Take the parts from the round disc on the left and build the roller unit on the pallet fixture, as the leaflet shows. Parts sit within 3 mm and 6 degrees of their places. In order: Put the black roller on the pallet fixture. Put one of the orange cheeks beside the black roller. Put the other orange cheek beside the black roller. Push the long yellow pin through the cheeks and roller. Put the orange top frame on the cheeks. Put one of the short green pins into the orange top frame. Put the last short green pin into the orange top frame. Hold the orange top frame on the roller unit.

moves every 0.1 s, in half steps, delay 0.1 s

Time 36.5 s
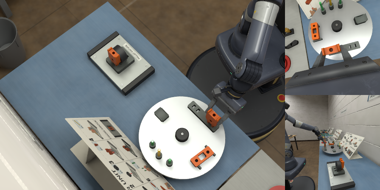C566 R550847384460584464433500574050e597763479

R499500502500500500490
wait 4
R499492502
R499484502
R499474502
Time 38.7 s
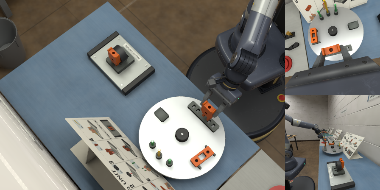C566 R543839392460584464433500574050e599762487

R427496573
R422496575
R423498576
R423498576
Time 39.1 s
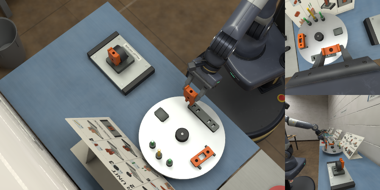C566 R526839408461584464432500574050e602762490

R423496576
R422496575
R423498576502502501500
R423498576
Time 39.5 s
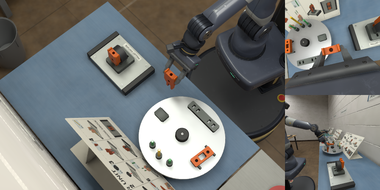C566 R509838424461584464433500574050e599762488

R423496576
R423498576
R422498575
R424498574
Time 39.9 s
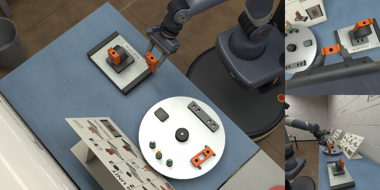C566 R492838440461585464433500574050e591763485

R425498572
R433498567
R443504554
R456512539
